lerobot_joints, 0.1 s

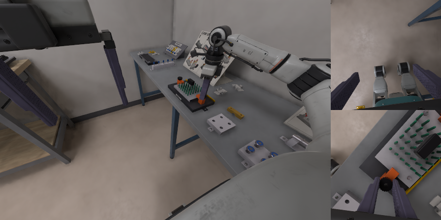R joints 89 64 -75 86 -92 104 168, 483 -418 69, 0 0 -100, 57 -82 0, 29. L joints 112 14 -69 90 -67 115 -94, 372 31 248, 0 0 -100, 0 -100 0, 128. Torso joints 279. Base. Head -26 43. Camera 145 -36 403, 66 -32 -68, -44 -90 0
{"right_j1.pos": 89.0, "right_j2.pos": 63.5, "right_j3.pos": -75.1, "right_j4.pos": 86.3, "right_j5.pos": -91.7, "right_j6.pos": 103.8, "right_j7.pos": 167.8, "right_grip.pos": 23, "left_j1.pos": 111.7, "left_j2.pos": 13.9, "left_j3.pos": -68.5, "left_j4.pos": 89.9, "left_j5.pos": -66.7, "left_j6.pos": 114.9, "left_j7.pos": -94.5, "left_grip.pos": 100, "t1.pos": 278.8, "forward.pos": 0.0, "left.pos": 0.0, "turn_left.pos": 0.0, "pan.pos": -25.8, "tilt.pos": 42.9}

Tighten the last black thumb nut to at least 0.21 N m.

{"right_j1.pos": 89.0, "right_j2.pos": 63.5, "right_j3.pos": -75.1, "right_j4.pos": 86.6, "right_j5.pos": -91.6, "right_j6.pos": 103.8, "right_j7.pos": 167.6, "right_grip.pos": 33, "left_j1.pos": 111.7, "left_j2.pos": 14.0, "left_j3.pos": -68.5, "left_j4.pos": 90.0, "left_j5.pos": -66.7, "left_j6.pos": 114.9, "left_j7.pos": -94.4, "left_grip.pos": 100, "t1.pos": 278.8, "forward.pos": 0.0, "left.pos": 0.0, "turn_left.pos": 0.0, "pan.pos": -25.6, "tilt.pos": 42.9}
